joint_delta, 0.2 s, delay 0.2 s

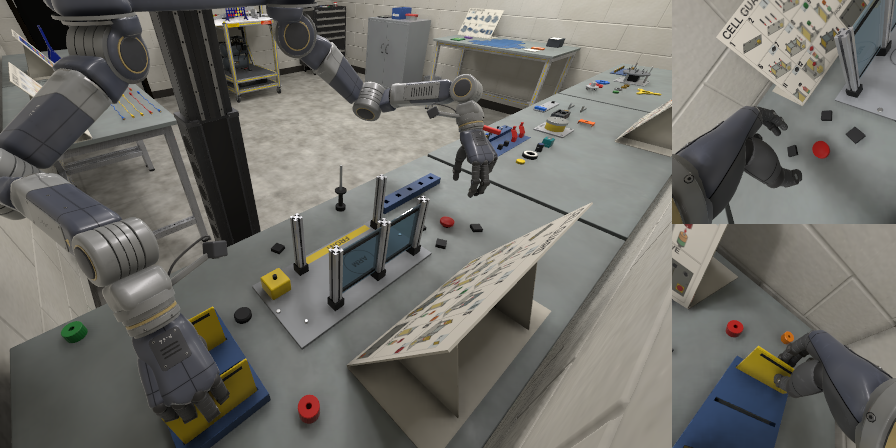R joints 55 63 -83 73 50 -53 21, 614 -318 103, 0 0 -100, 100 0 0, 4, tips 15 37 124, 24 56 126, 6 56 126, -10 40 66, -21 39 59. L joints 64 51 -53 70 63 -75 -40, 545 417 133, 0 0 -100, -91 42 0, 67, tips 15 -6 124, 23 -88 125, 6 -87 125, -10 -40 66, -22 -39 60. Torso joints 631. Base. Camera 875 -306 568, -60 50 -63, 64 77 0

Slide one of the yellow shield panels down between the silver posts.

R504503502509501493502496t501510497i499494498m500494498r500500498l499500500 L361573545191594554251480t500488500i500510500m500509500r500500500l500500500 B500500500
